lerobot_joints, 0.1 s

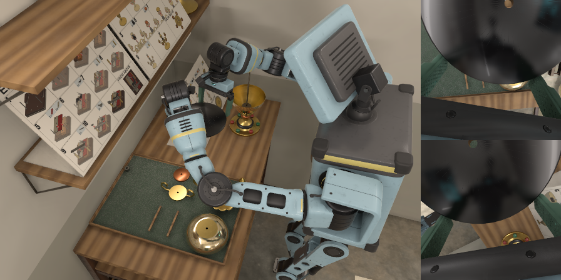R joints 97 17 -62 82 88 -107 -12, 485 -56 408, 4 19 -98, 97 -22 0, 110. L joints 95 16 -55 70 84 -114 -50, 521 100 406, -4 -19 -98, -97 22 0, 110. Torso joints 517. Base. Camera 131 834 1274, 26 -62 -74, -93 -37 -1
{"right_j1.pos": 97.3, "right_j2.pos": 17.2, "right_j3.pos": -61.8, "right_j4.pos": 82.3, "right_j5.pos": 88.3, "right_j6.pos": -107.2, "right_j7.pos": -12.2, "right_grip.pos": 100, "left_j1.pos": 95.0, "left_j2.pos": 16.3, "left_j3.pos": -55.3, "left_j4.pos": 70.1, "left_j5.pos": 84.3, "left_j6.pos": -113.9, "left_j7.pos": -49.6, "left_grip.pos": 100, "t1.pos": 516.7, "forward.pos": 0.0, "left.pos": 0.0, "turn_left.pos": 0.0}

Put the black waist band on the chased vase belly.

{"right_j1.pos": 97.1, "right_j2.pos": 17.1, "right_j3.pos": -61.5, "right_j4.pos": 82.7, "right_j5.pos": 88.1, "right_j6.pos": -106.1, "right_j7.pos": -11.4, "right_grip.pos": 100, "left_j1.pos": 94.9, "left_j2.pos": 15.6, "left_j3.pos": -55.0, "left_j4.pos": 70.1, "left_j5.pos": 85.0, "left_j6.pos": -113.4, "left_j7.pos": -49.2, "left_grip.pos": 99, "t1.pos": 516.8, "forward.pos": -0.1, "left.pos": -0.5, "turn_left.pos": -0.4}
